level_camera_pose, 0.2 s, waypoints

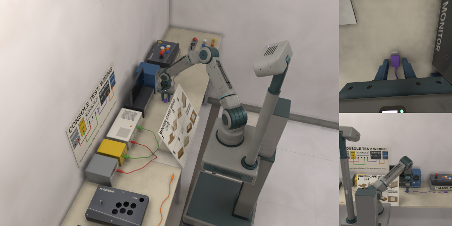R -5 1491 1561, 0 100 -1, -96 0 27, 33. Base. Camera 1505, 1 72 69, 100 -1 0
R499873640500600499404500527033 B500500500

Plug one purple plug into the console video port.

R499873640500600500404500527026
